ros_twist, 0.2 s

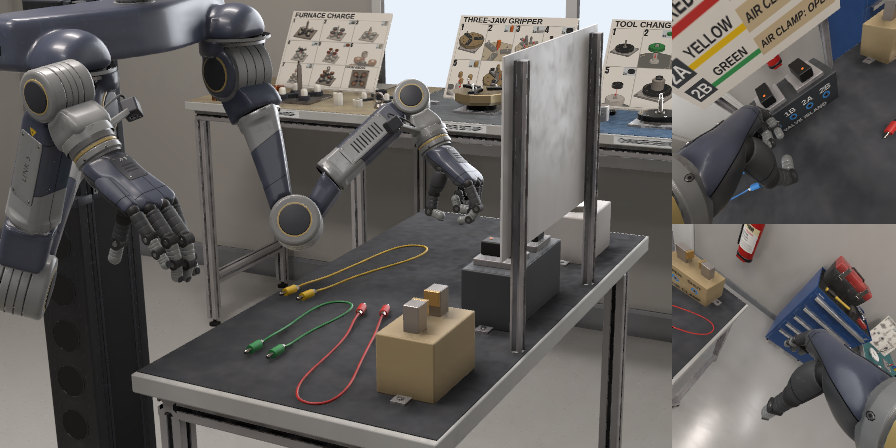R 397 -439 1098, 0 0 -100, 100 0 0, 96, tips 15 -12 123, 21 106 124, 4 106 125, -13 107 122, -28 104 102. L 480 273 964, -2 -16 -99, -99 11 0, 17, tips 17 -23 106, 18 -65 108, 6 -43 74, -10 -41 66, -21 -39 59. Base. Camera 1256 -1455 1519, -49 83 -28, 87 50 -3

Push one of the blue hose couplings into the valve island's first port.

right_twist: {linear: {x: 0.000, y: 0.000, z: 0.000}, angular: {x: 0.00, y: 0.00, z: 0.00}}
right_gripper: {position: 0.096}
right_thumb: {thumb_x: 0.000, thumb_y: 0.000, thumb_z: 0.000}
right_index: {index_x: 0.000, index_y: 0.000, index_z: 0.000}
right_middle: {middle_x: 0.000, middle_y: 0.000, middle_z: 0.000}
right_ring: {ring_x: 0.000, ring_y: 0.000, ring_z: 0.000}
right_little: {little_x: 0.000, little_y: 0.000, little_z: 0.000}
left_twist: {linear: {x: 0.028, y: 0.213, z: -0.085}, angular: {x: -0.13, y: -0.01, z: -0.09}}
left_gripper: {position: 0.013}
left_thumb: {thumb_x: 0.000, thumb_y: 0.000, thumb_z: 0.000}
left_index: {index_x: 0.000, index_y: 0.000, index_z: 0.000}
left_middle: {middle_x: 0.000, middle_y: 0.000, middle_z: 0.000}
left_ring: {ring_x: 0.000, ring_y: 0.000, ring_z: 0.000}
left_little: {little_x: 0.000, little_y: 0.000, little_z: 0.000}
cmd_vel: {linear: {x: 0.000, y: 0.000}, angular: {z: 0.00}}
